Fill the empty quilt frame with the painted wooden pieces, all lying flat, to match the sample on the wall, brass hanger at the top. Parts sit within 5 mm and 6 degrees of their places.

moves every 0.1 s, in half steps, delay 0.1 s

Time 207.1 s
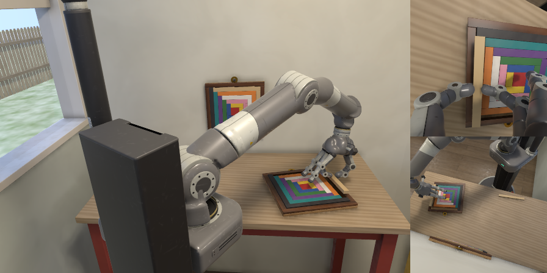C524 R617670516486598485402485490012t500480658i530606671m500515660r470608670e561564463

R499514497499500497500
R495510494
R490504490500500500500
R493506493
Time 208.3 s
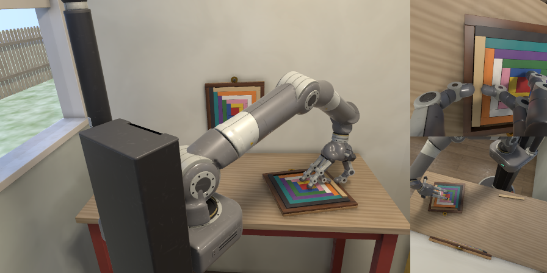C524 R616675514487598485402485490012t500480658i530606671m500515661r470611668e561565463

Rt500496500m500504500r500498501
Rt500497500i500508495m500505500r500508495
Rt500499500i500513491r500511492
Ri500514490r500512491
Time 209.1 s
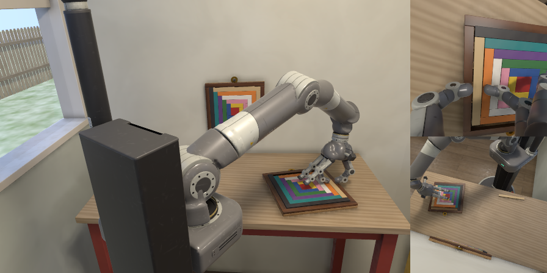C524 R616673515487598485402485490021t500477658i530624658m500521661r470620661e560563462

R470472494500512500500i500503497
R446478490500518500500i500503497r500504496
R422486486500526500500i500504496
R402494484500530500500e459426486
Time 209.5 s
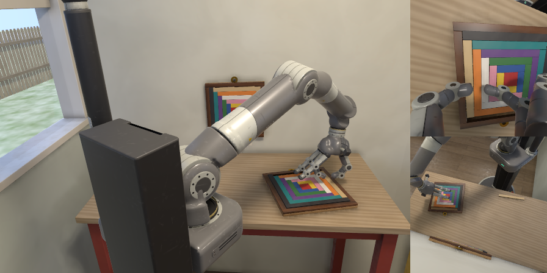C524 R609668513486598486401486498021t500477658i530622659m500521661r470620661e558555460

R391498482500532500500e453426487
R385498480498532499500e452432485
R384498479498532499500e452438485
R385500480499532502500e453444487
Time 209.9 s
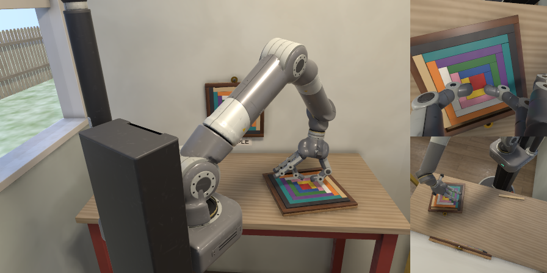C524 R586668510485598489403487522021t500477658i530622660m500521661r470621660e548538457

R385500480499532502500
R385500480500532500500
R385498480500532500500
R385498480499532502500r500505496
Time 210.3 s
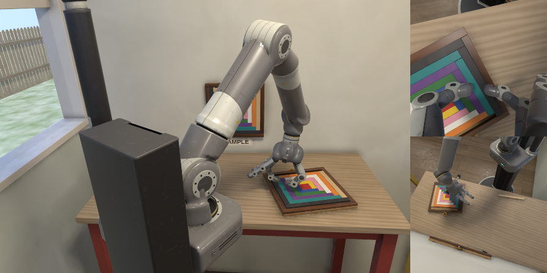C524 R560668506484598493412488545021t500477658i530622660m500521661r470621660e536526454

R385500480499532502500
R385500480500532500500r500503497
R385498480500532500500
R385498480499532502500
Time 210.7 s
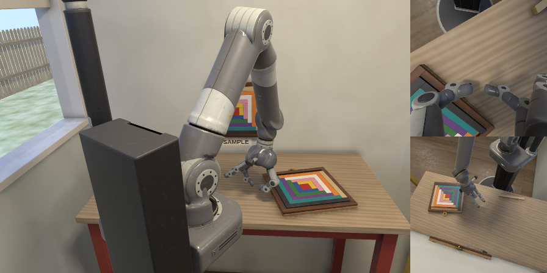C524 R535668502483599497426489566021t500477658i530622660m500521661r470625657e524518453

R385500480499532502500
R385500480499532502500
R385498480500532500500
R385498480500532500500
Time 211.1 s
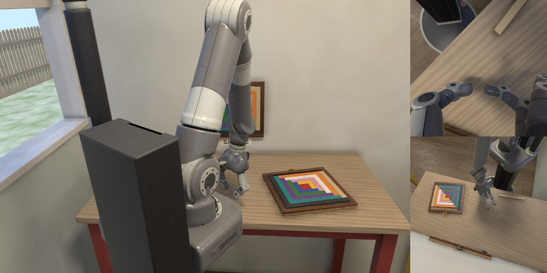C524 R509668498483599501445490583021t500477658i530622660m500521661r470625657e512512452

R385500480499532502500
R385500480499532502500
R385500480499532502500
R389504485499530502500
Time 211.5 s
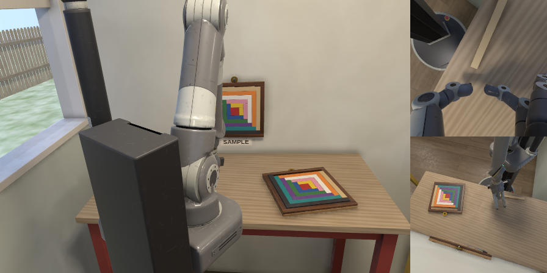C524 R484668494484599504467490594021t500477658i530622660m500521661r470625657e498509451

R394510489499530502500
R409518489499528502500
R423524489500524500500
R447522488500518500500
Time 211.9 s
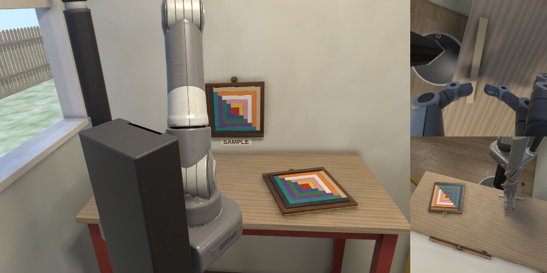C524 R461670492486599507490491599021t500477658i530622660m500521661r470625657e484509454

R468514490499510502500
R487506494501504503500
hold
R500500500500500500500
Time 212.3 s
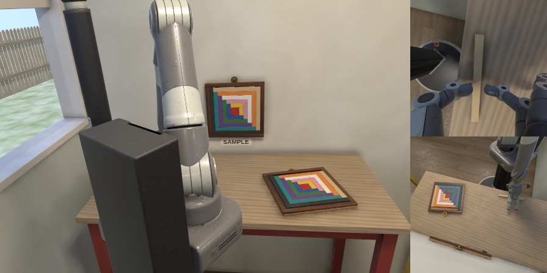C524 R453673490486599508499492600021t500477658i530622660m500521661r470625657e477511458

hold
hold
hold
hold
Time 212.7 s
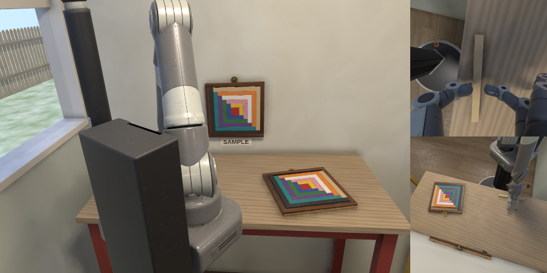C524 R453673490486599508499492600021t500477658i530622660m500521661r470625657e477511458

R499516497
R499530497502500501500
R500530500
R501518498
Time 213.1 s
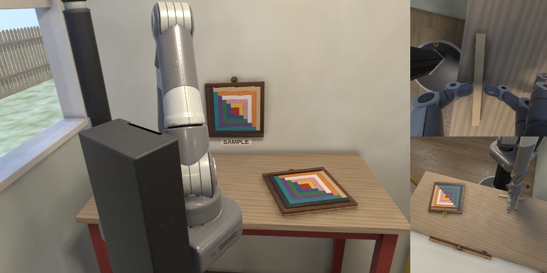C524 R453677490486599508499491600021t500477658i530622660m500521661r470625657e478513462

R499508497
hold
hold
hold
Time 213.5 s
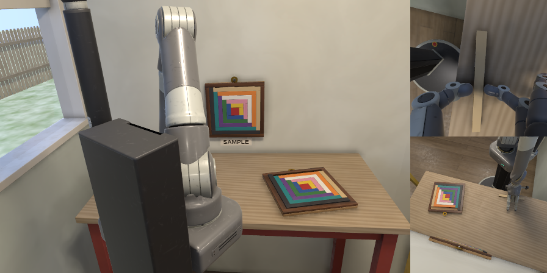C524 R453679489486599509499491600021t500477658i530622660m500521661r470625657e479515465

Rt500504500i500503497m500495500
Rt500505500
Rt500505500m500494500
Rt500504500m500494500
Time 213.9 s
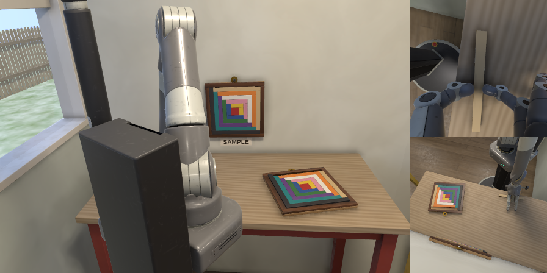C524 R453679489486599509499491600014t500480658i530621660m500517661r470625657e479515465

Rt500499499m500498498
Rt500501498i500501499m500496497r500494505
R500500500i500498502r500493506
R500492500t500503499i500496503m500496498r500492506
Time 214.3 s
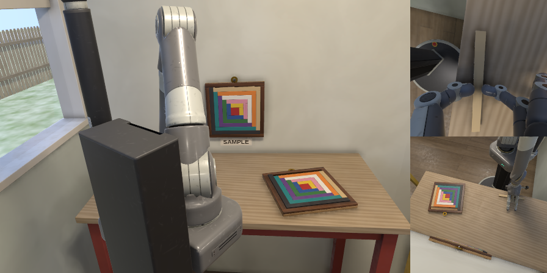C524 R453679489486599509499491600012t500480658i530619662m500516660r470620660e479515465

R500484500i500496503r500492506
R501476503r500492506
R501472503i500495503r500493505
R501470506r500493505
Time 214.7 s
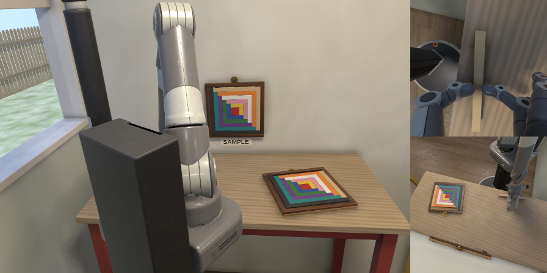C524 R453675490486599509499491600012t500480658i530615665m500516660r470612667e479513461

R507470507i500495503
R528472512i500494504r500496502
R551474513
R576482523497498501500
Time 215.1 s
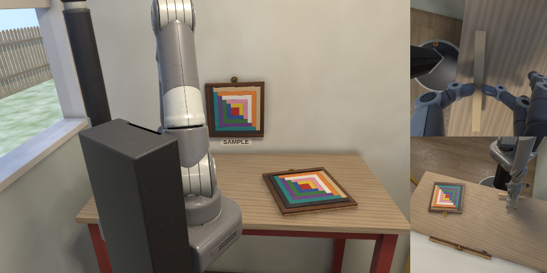C524 R457669492486599509499491600012t500480658i530608670m500516660r470605671e479509453

R596490533
R605496542498498499500
R609500542498498499500
R610500541498498499500
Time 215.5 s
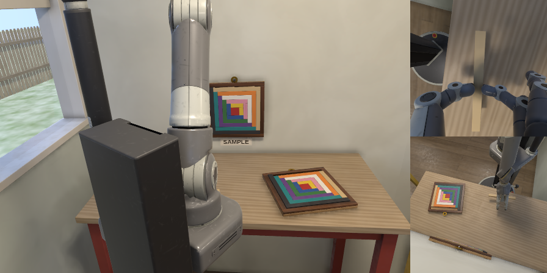C524 R478667499485599507498492600012t500480658i530606671m500516660r470605671e490508452

R611500544498498499500
R609500542498498499500
R607500541498498499500
R609500542
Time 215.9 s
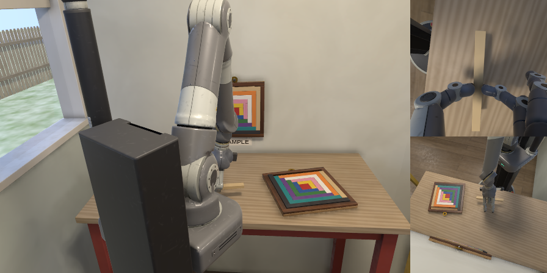C524 R502667508485599506496494600012t500480658i530606671m500516660r470605671e502512456

R609500542499498497500
R609500542
R609500542498498499500
R609500542
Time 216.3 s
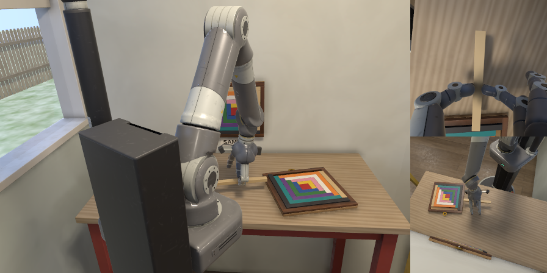C524 R527667517485599504494495600012t500480658i530606671m500516660r470605671e513517461

R609500542500498500500
R609500542500498500500
R609500542499498497500
R608500544499498497500
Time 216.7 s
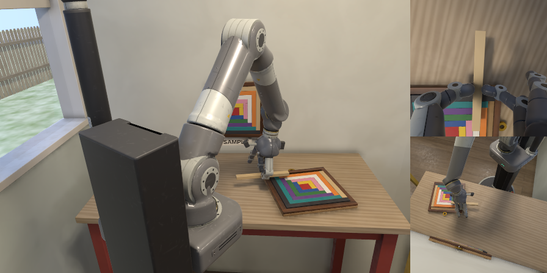C524 R551667526485599503492496600012t500480658i530606671m500516660r470605671e524526466

R606500543
R607502541500498500500
R604506539498496499500
R588510533
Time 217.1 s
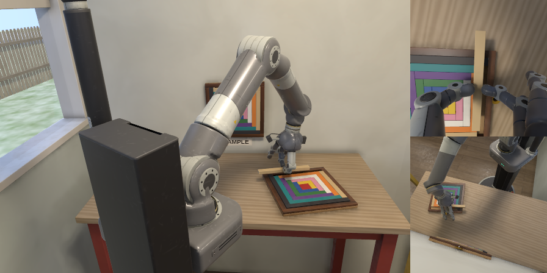C524 R575667535485599501490497599012t500480658i530606671m500516660r470605671e535538471

R566512528
R545510519
R528506512
R511502505501498498500
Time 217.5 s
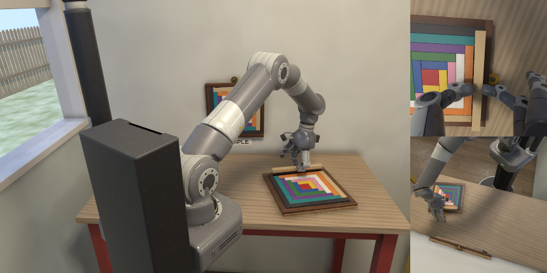C524 R588670540485599501489498599012t500480658i530606671m500516660r470605671e542550475

R502500501
hold
hold
R499506502501502498500
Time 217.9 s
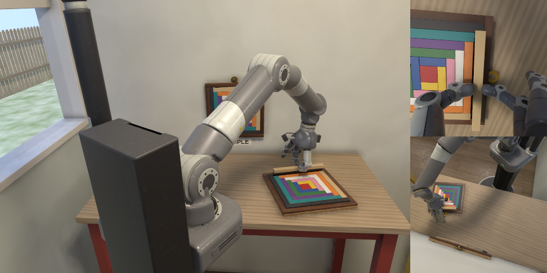C524 R589670540486599501489498599012t500480658i530606671m500516660r470605671e543552475

R499512502
R501516503
R499514502
R496508495500502500500
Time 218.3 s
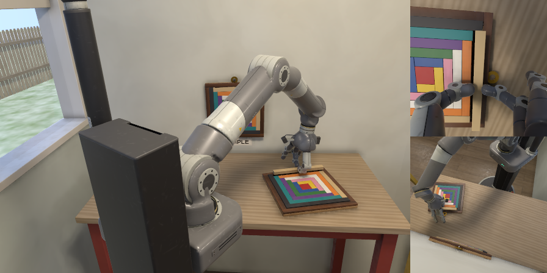C524 R589673541486599501489497599012t500480658i530606671m500516660r470605671e543553476

R493502488
R495504489
R498508496
R500508500
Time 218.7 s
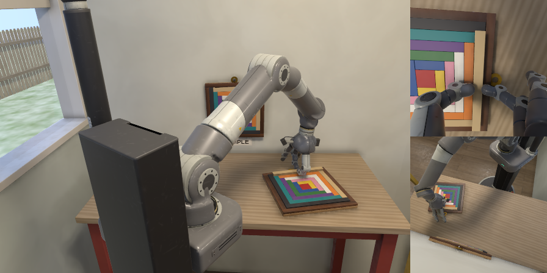C524 R588674539487599502490497599012t500480658i530606671m500516660r470605671e543552475

hold
Rt500503498m500497499
hold
hold
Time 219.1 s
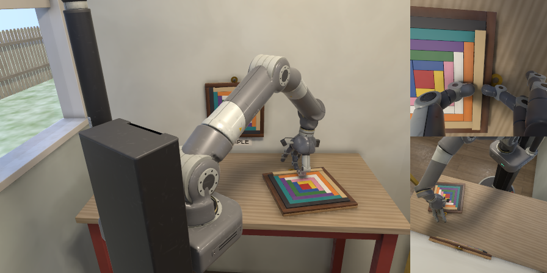C524 R588675539486599501490497599012t500480658i530606671m500516660r470605671e543552476

Rt500501499m500498499
Rt500500501m500500499
Rt500498501m500501500
Rt500497500m500503500
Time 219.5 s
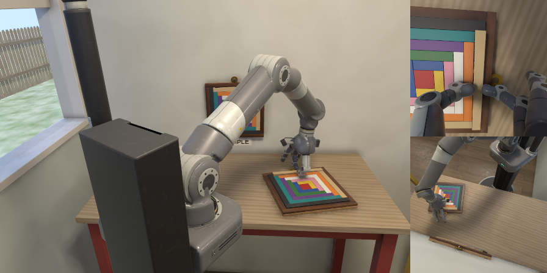C524 R588675539486599501490497599012t500480658i530606671m500516660r470605671e543552476

Rt500496500i500504497m500505500r500505497
Ri500511492r500512492
Rt500499500i500514490r500513491
Ri500512491r500512492
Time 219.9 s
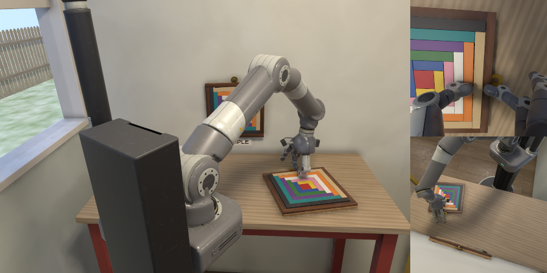C524 R588675539486599501490497599020t500477658i530612666m500520660r470613666e543552476

R500484500i500508493r500509493
R500456500i500505496
R500426500
R499406497i500502499
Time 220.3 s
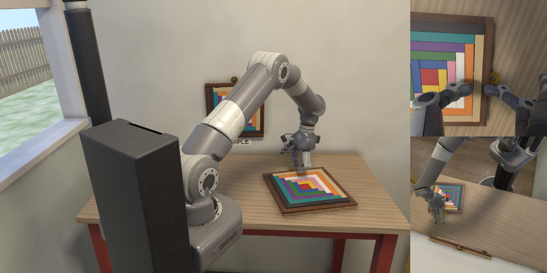C524 R588668539486599502490497599021t500477658i530624658m500521660r470623658e542550475

R499398487r500501499
R498402474
R496420456
R493444439
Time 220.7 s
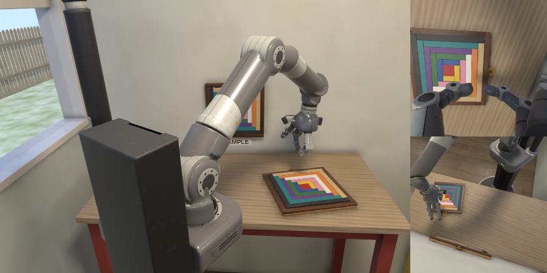C524 R588647536487599502490497599021t500477658i530625657m500521660r470624657e538538469

R494466431
R493486428
R493498432
R494500445
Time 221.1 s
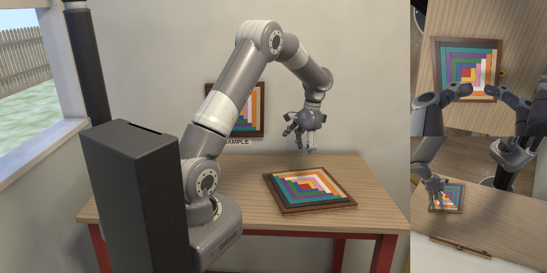C524 R586641520487599502490497599021t500477658i530625657m500521660r470624657e533527459

R496500459
R498500474
R497500486
R499500494
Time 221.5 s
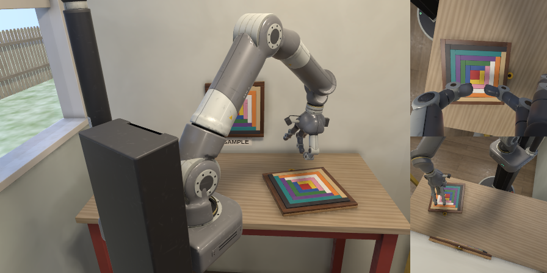C524 R585641513486599502490497599021t500477658i530625657m500521660r470624657e532523453

hold
hold
hold
hold
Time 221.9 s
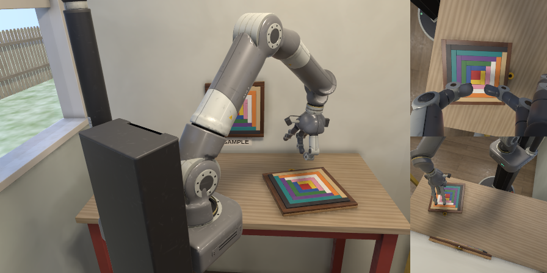C524 R585641512486599502490497599021t500477658i530625657m500521660r470624657e532522453

hold
hold
hold
hold
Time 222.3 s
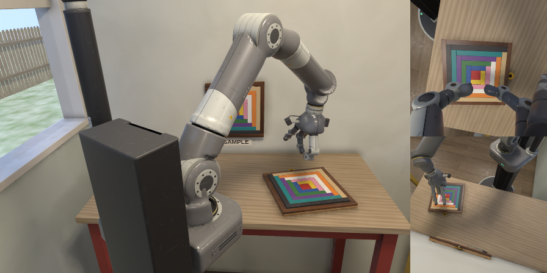C524 R585641512486599501490497599021t500477658i530625657m500521660r470624657e532522453

done
